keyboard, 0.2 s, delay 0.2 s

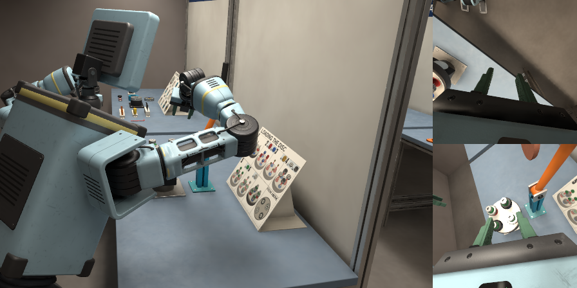R -111 363 1406, -21 74 64, 98 21 8, 49. L -510 464 1589, 1 100 0, -66 1 75, 48. Base. Camera 719, 2 32 95, 100 -6 0

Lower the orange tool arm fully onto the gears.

R> d21 r15 w4 i8 q2 j1 z5
